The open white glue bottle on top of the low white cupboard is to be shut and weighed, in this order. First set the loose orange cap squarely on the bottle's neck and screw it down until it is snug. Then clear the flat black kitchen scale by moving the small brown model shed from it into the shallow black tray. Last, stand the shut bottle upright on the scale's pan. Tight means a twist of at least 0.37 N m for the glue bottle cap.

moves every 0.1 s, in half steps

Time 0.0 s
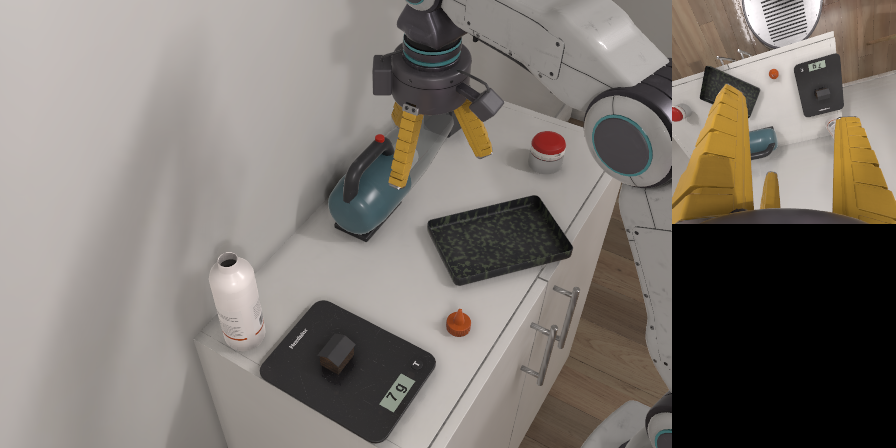C546 R522656426500600500444500417101e564605376

hold
R496502501502494502500
R491506498505484503500
R480512494509468506500
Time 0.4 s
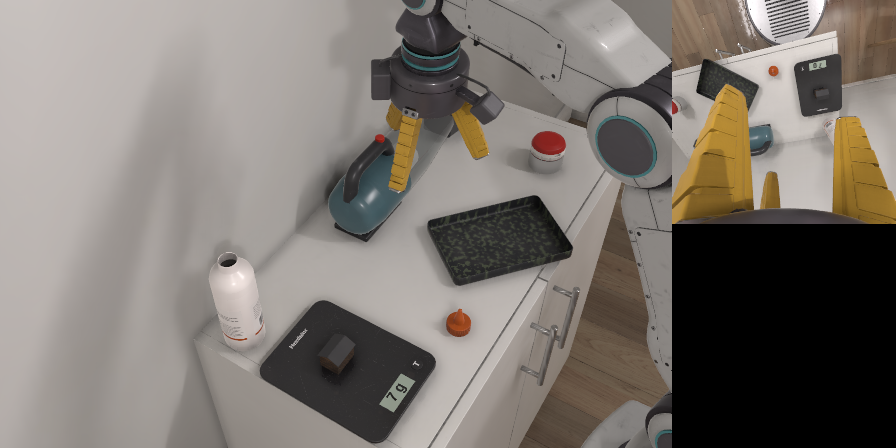C546 R520657426498600502451501413101e564605375

R469520490516450511500
R459526488523434512500
R455528486527426513500
R450530485531422512500
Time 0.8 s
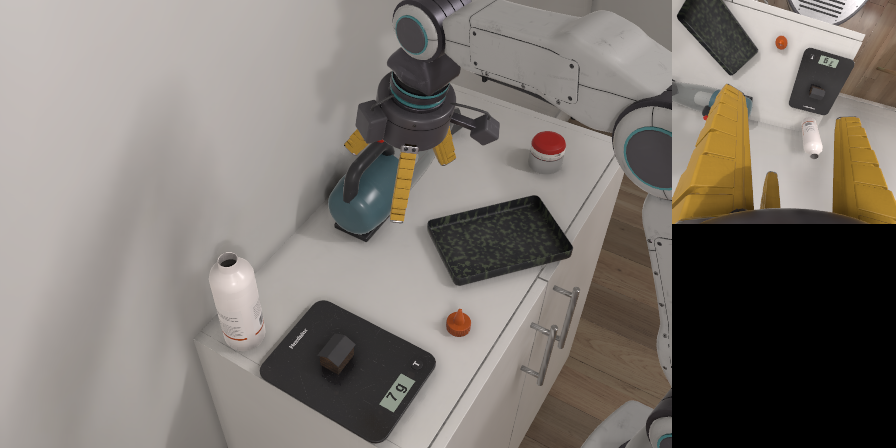C546 R511663423485598515498515401101e567601368

R448532486535420512500
R446532486538422509500
R446532486540424507500
R446532486544424506500
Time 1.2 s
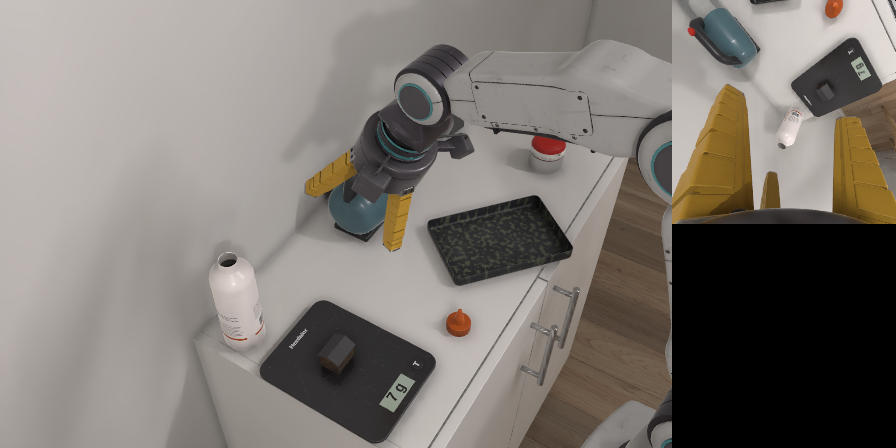C546 R500670420466590528550542424101e570599362

R446532484548426505500
R446532484549428503500
R444532486553430500500
R445534488557434499500
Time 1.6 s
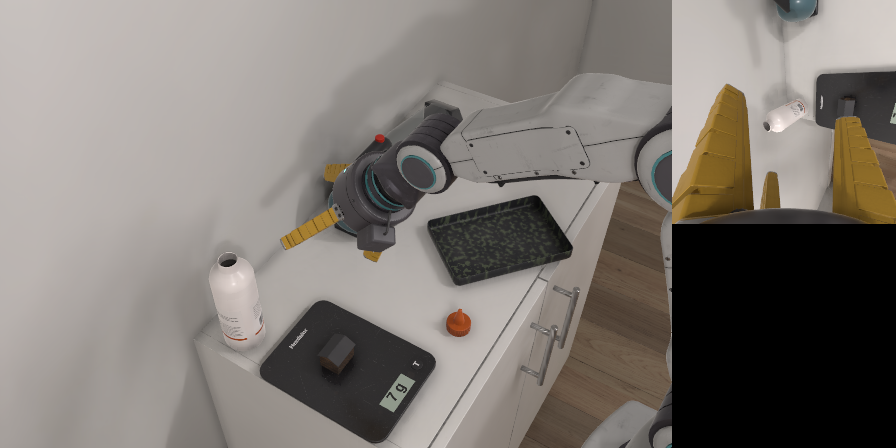C546 R490676417450579536575560472101e569599360

R445534488559436501500
R443534491563440500500
R440536493563444498500
R440538495557454497500
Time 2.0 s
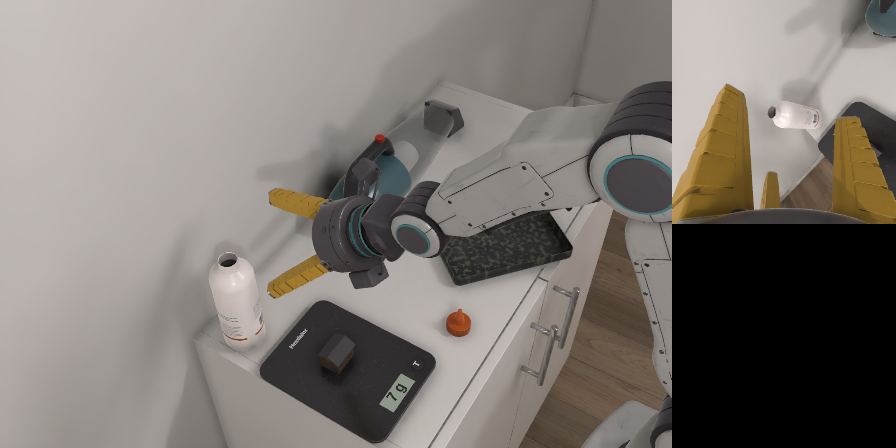C546 R478684415433561542574557535101e560602363

R441536499549464499500
R451530501533476500500
R466522502516488501500
R482512503506494501500
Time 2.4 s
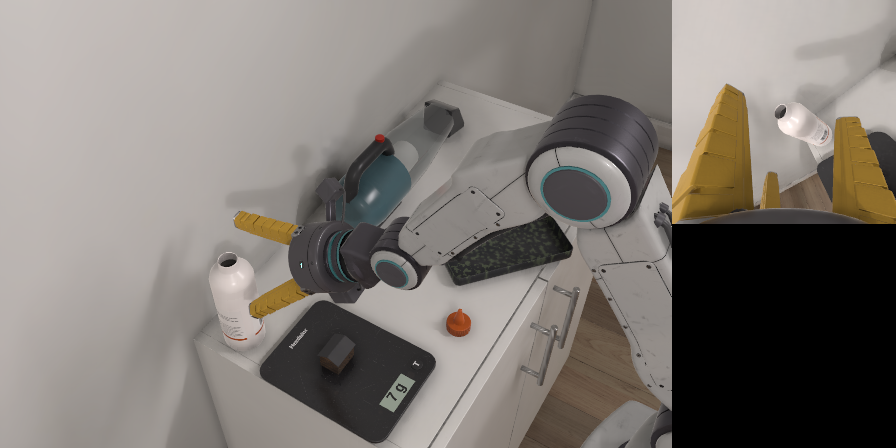C546 R467690415425551543565544562101e550609368

R494506501
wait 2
R500500502500500500500
hold
R500500502500500502500
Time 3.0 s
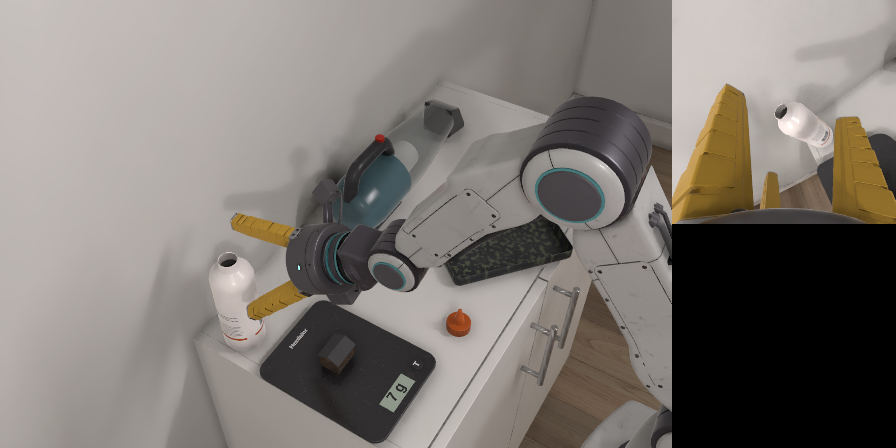C546 R466691415425550543565543563101e549609368

R495506505503500506500
R489516508504500509500
R480528512509500517500
R473536517512500522500
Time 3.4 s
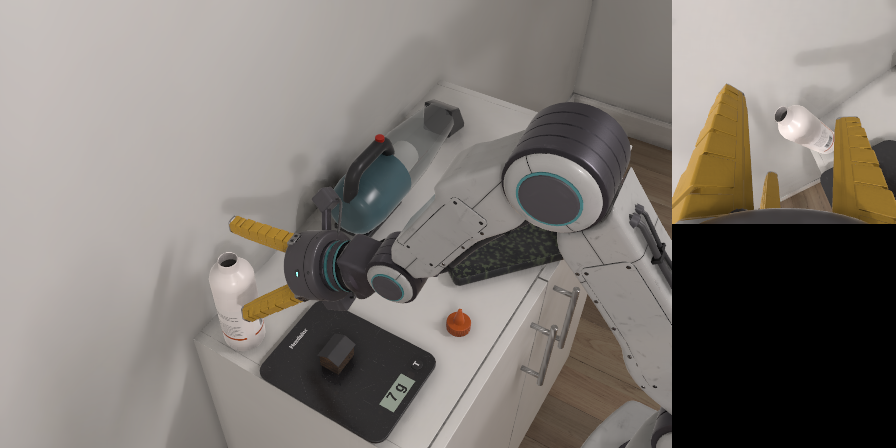C546 R464693416422545544562545564101e544613371

R467542521512500522500
R462538524510500519500
R460528524507500513500
R462518524503500507500
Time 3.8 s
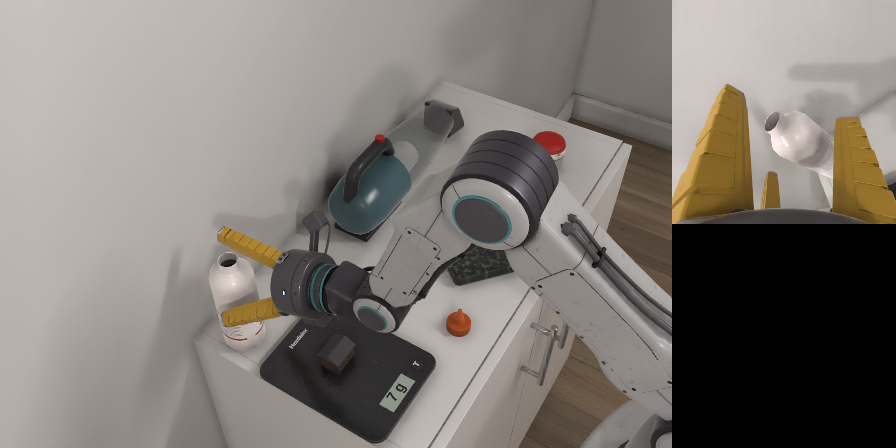C546 R455702421417529547555548568101e533626378

R467512521
R475508517500500500460
R486504511500500500460
R493502505500500500460
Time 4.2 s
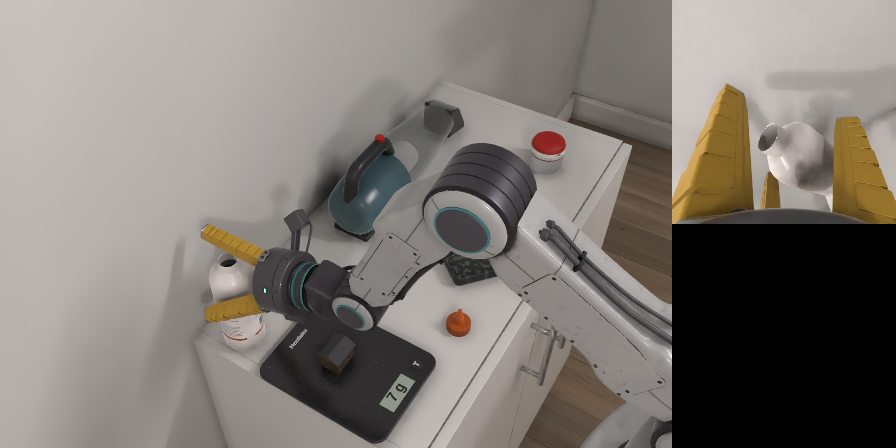C546 R449704425417528548555548568101e530630379

hold
R500500500500500500464
hold
hold
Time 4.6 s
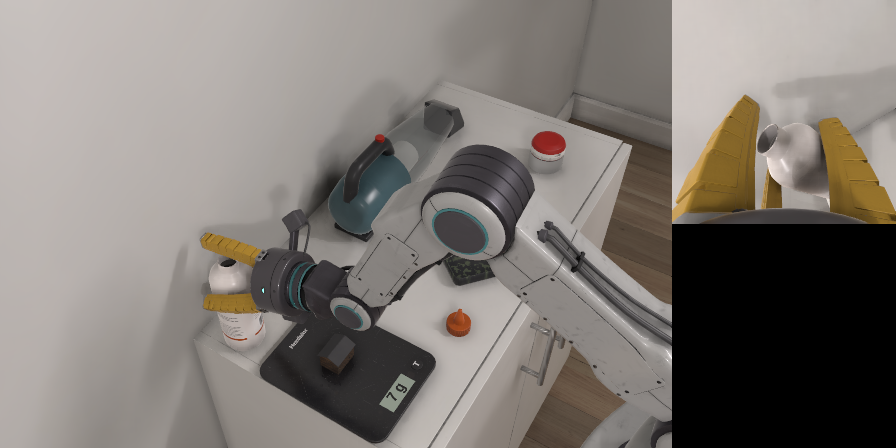C546 R449705425416528548555548568076e529631379

hold
hold
hold
hold
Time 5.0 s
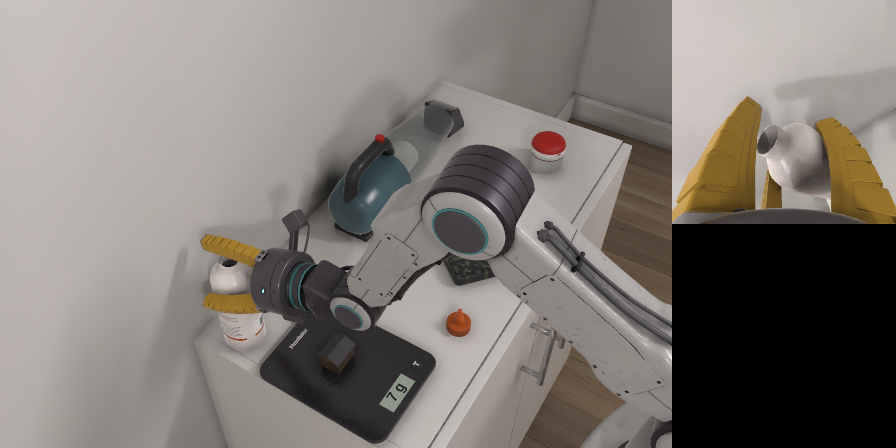C546 R449705425417528548555548568073e529631379

hold
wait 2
R502498502
hold
hold
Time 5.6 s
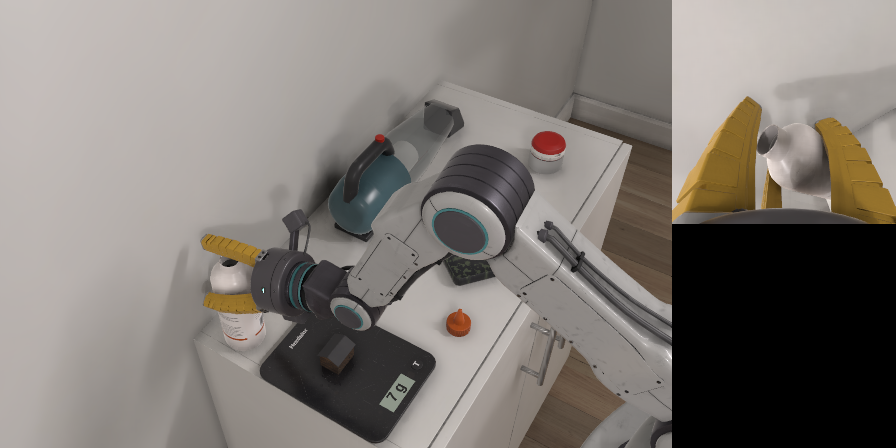C546 R449705425417528548555548568072e529631379

R502496502
R502494502
R505488503
R513480506500502500500
R523472512500504500500
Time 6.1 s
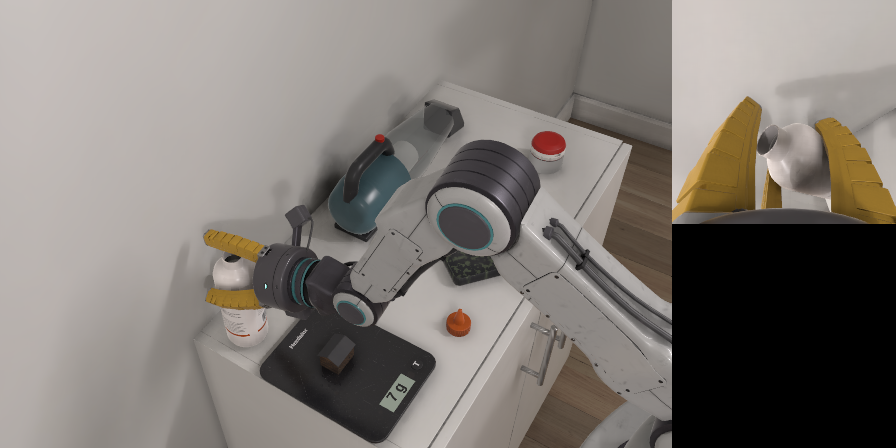C546 R451703426417528548556548568072e531629379

R536464518500506500500
R547460523500508500500
R559462529500510500500
R568464536500512502500
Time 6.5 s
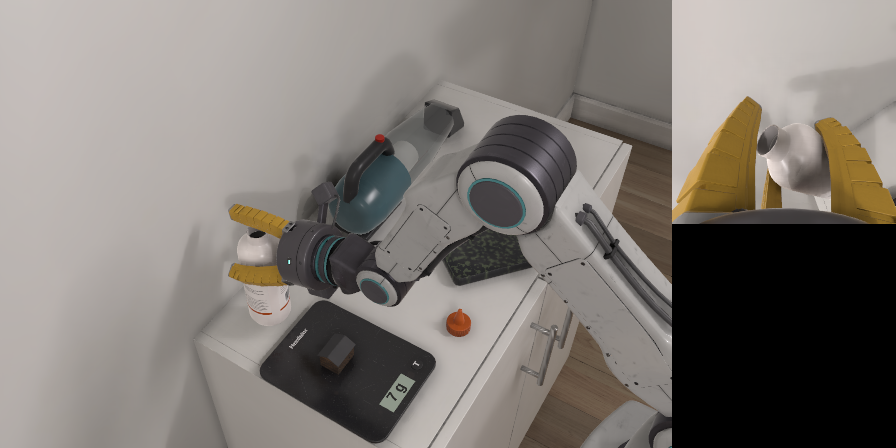C546 R461695431420528554560548564072e538622379

R573468539500514502500
R573474539500514500500
R573484541500514500500
R575496541500516500500
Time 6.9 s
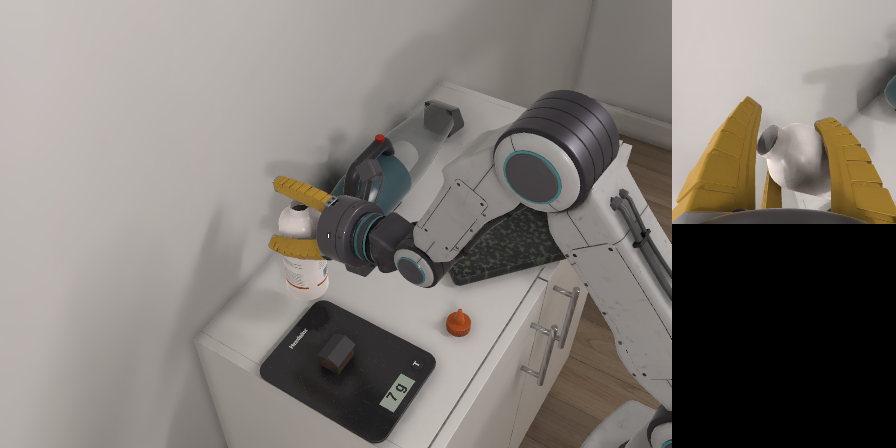C546 R477691439426527562566548558072e546616381

R573510539500514500500
R568522536500514500500
R557532532500512500500
R548540525500510500500
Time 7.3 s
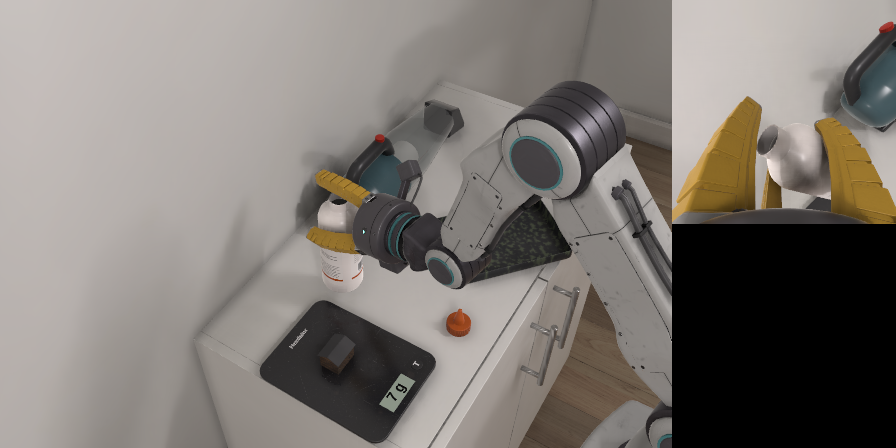C546 R490696446432527569571548551072e549617386

R536540519498508500500
R525536512498506500500
R514526508
R505518503
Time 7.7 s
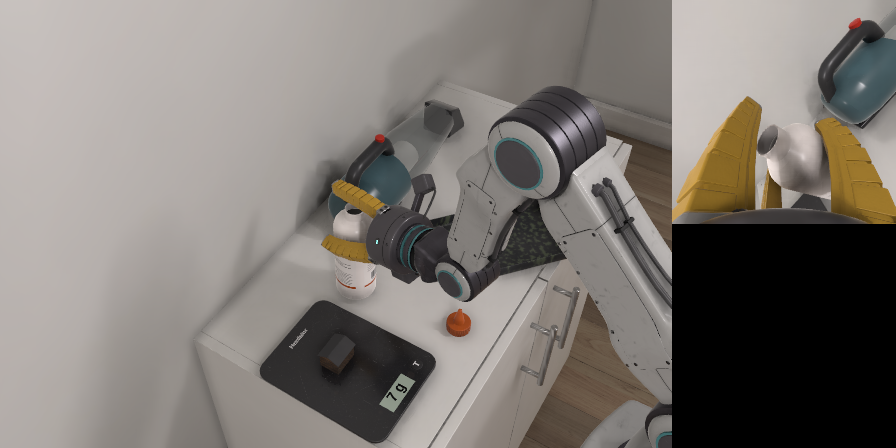C546 R494703448435527571573548549072e547623391

R502510502
R502504500
hold
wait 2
R500500500500500500523
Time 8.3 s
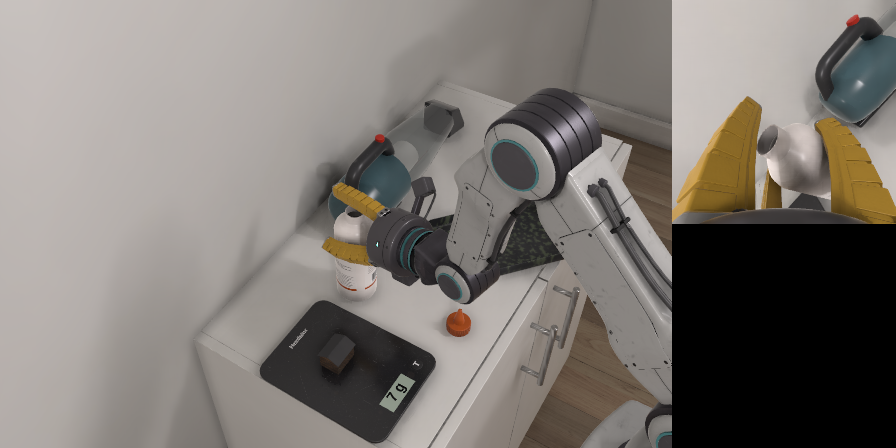C546 R494705448435527571573548549072e546624392

hold
hold
hold
hold
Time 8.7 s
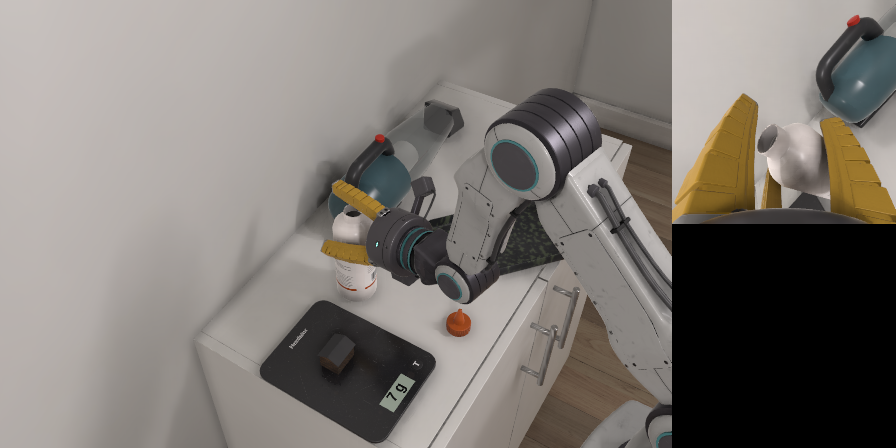C546 R494705448435527571573548549084e546624392

hold
hold
hold
hold
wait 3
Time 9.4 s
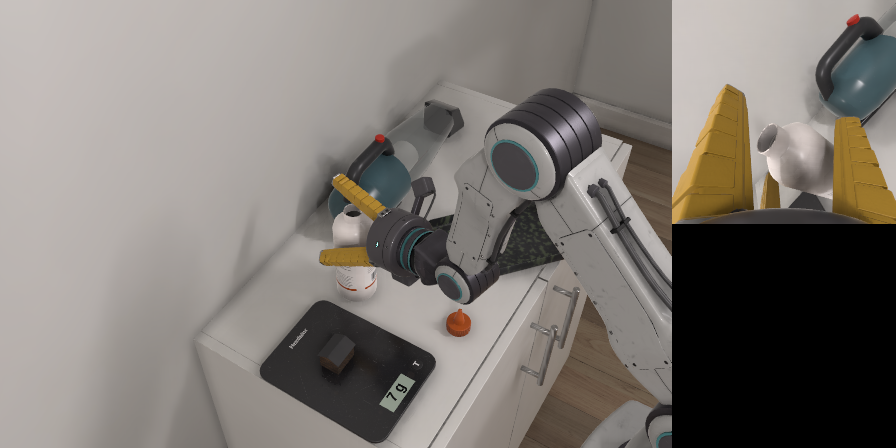C546 R494705448435527571573548549101e546624392

R500502500
hold
hold
hold
R507494495
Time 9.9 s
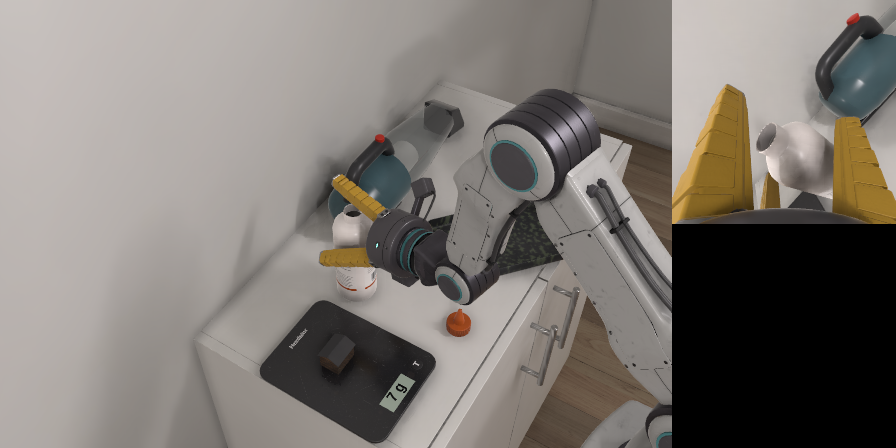C546 R494705448435527571573548549101e546624392

R514486487500500498500
R526476475498500498500
R534468465497500496500
R543466459494500491500
